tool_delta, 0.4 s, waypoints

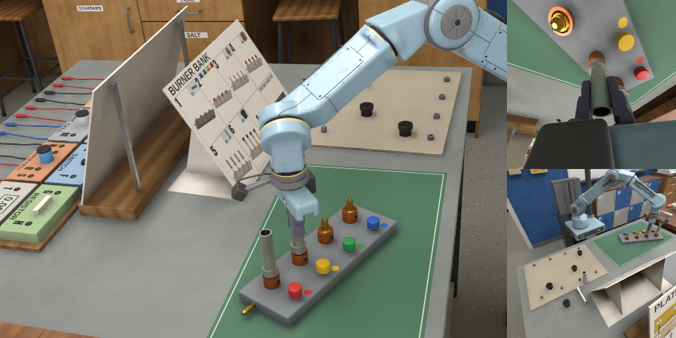R -9 751 1039, 0 100 0, 35 0 -94, 21. Base. Camera 860, -6 52 85, 99 11 0

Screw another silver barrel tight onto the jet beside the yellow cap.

R501500500500500500510
